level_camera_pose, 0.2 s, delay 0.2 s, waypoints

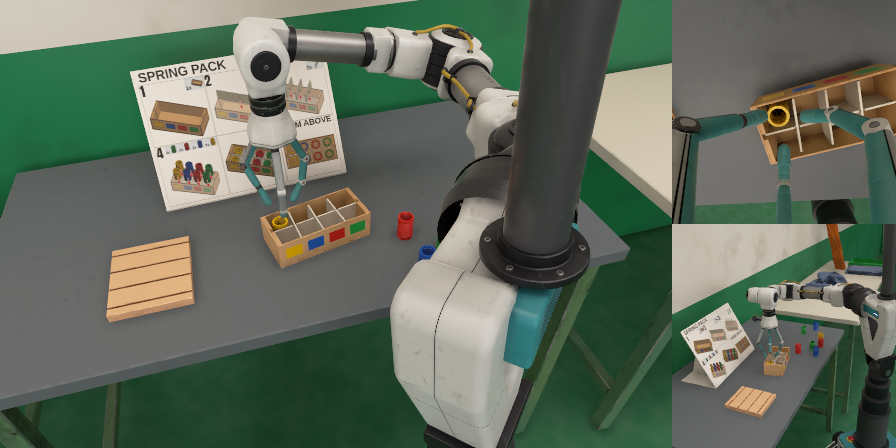R -126 613 748, 0 100 0, 95 0 -32, 42, tips 0 -27 200, 24 14 199, -24 14 199. Base. Camera 713, -2 67 74, 100 3 0
R468653437500600500595500468042t500500500i500500500m500500500 B500500500

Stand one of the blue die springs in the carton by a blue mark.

R469653437500600500595500468042 B492504468
